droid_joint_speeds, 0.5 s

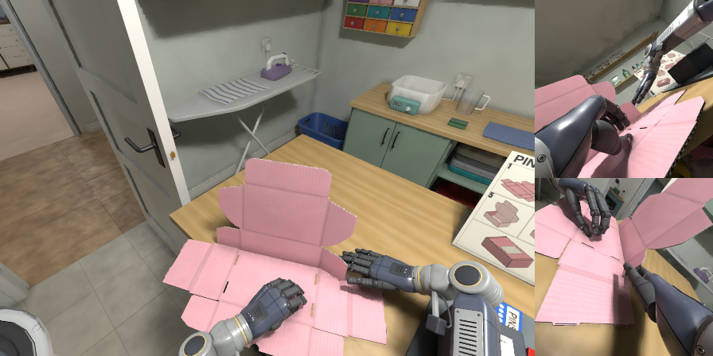R joints 22 18 -10 85 48 -90 -73, 477 -164 848, 7 15 -99, 41 90 16, 29, tips 56 104 74, 26 142 97, 4 153 102, -17 145 98, -40 123 85. L joints 1 -26 -6 99 107 -39 -116, 384 14 875, 59 -53 -61, -45 41 -79, 12, tips 15 -34 124, 21 -61 125, 4 -61 125, -12 -61 121, -27 -63 109. Torso joints 619. Base. Head 14 40. Camera 113 20 1490, 74 18 -65, 24 -97 0

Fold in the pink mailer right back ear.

[-0.02, -0.34, 0.00, 0.45, -0.12, 0.09, 0.25, 0.70, 0.000, 0.000, 0.000, 0.001, -0.001, 0.003, 0.000, 0.000, 0.000, 0.000, 0.000, 0.000, 0.000, 0.000, 0.000, 0.00, 0.00, 0.00, 0.00, 0.00, 0.00, 0.00, 0.62, 0.000, 0.000, 0.000, 0.000, 0.000, 0.000, 0.000, 0.000, 0.000, 0.000, 0.000, 0.000, 0.000, 0.000, 0.000, 0.000, 0.000, 0.000, 0.000, 0.00, 0.00]
